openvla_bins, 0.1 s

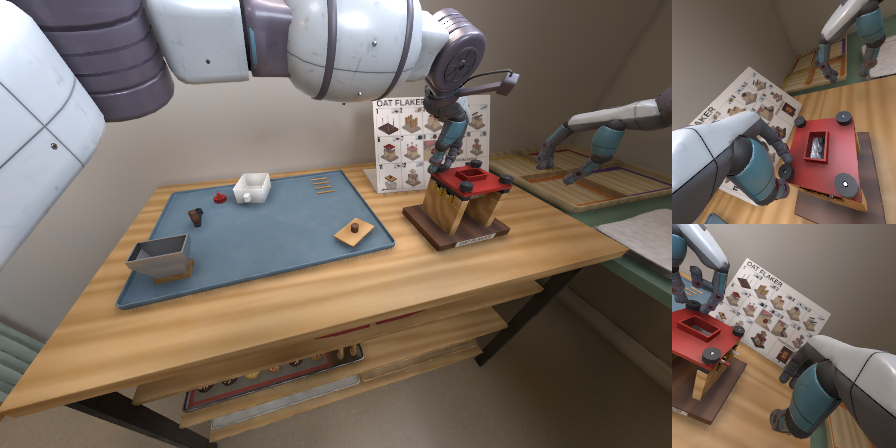R 530 -130 534, -6 71 70, -22 -69 69, 45, tips 22 25 153, 29 90 155, 6 91 154. L 259 -149 554, 0 78 62, -58 51 -63, 11, tips 10 -36 153, 34 -79 155, 9 -56 86. Camera 397, 0 -78 -62

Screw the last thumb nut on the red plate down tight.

128 128 128 128 128 128 97 128 128 128 128 128 128 128 128 128 128 128 128 128 128 128 31 129 127 128 128 130 128 128 128 128
